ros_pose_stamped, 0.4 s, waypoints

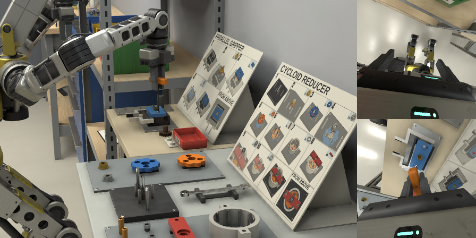R 435 -376 136, 0 0 -100, 90 44 0, 17. L 255 114 224, 0 0 -100, 0 -100 0, 110. Base. Camera -194 -2085 584, 36 89 -29, 92 -38 -1
right_pose: {position: {x: 0.4345, y: -0.3761, z: 0.1359}, orientation: {x: 0.530, y: 0.848, z: 0.001, w: 0.002}}
right_gripper: {position: 0.0173}
left_pose: {position: {x: 0.2548, y: 0.1138, z: 0.2237}, orientation: {x: 1.000, y: 0.000, z: 0.000, w: 0.000}}
left_gripper: {position: 0.1100}
base: {forward: 0.0000, left: 0.0000, turn_left: 0.000}

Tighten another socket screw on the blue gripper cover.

right_pose: {position: {x: 0.4346, y: -0.3761, z: 0.1349}, orientation: {x: 0.587, y: 0.810, z: 0.001, w: 0.002}}
right_gripper: {position: 0.0004}
left_pose: {position: {x: 0.2553, y: 0.1135, z: 0.2237}, orientation: {x: 1.000, y: 0.000, z: 0.000, w: 0.000}}
base: {forward: -0.0002, left: 0.0001, turn_left: 0.000}
